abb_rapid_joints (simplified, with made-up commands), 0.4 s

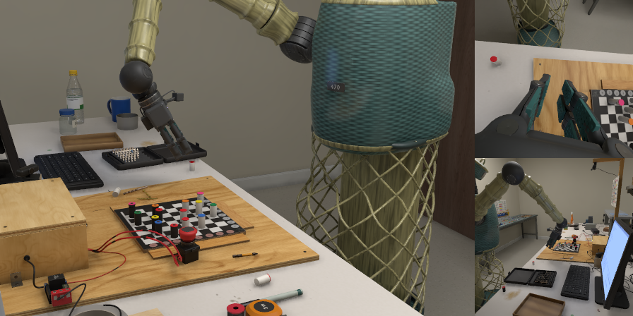R joints 129 31 24 103 -24 -59 55, 655 -204 108, -39 30 -87, 61 80 0, 25. Torso joints 630. Camera 1755 967 562, -72 -63 -29, -66 75 1
MoveAbsJ [128.8,31.2,24.2,103.2,-23.6,-59.2,55.3], v10, fine, tool0;
g_MoveTo 25.0;
Set_torso [630.2];

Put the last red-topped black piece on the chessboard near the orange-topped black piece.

MoveAbsJ [134.6,38.5,18.2,110.5,-34.6,-65.1,43.1], v400, fine, tool0;
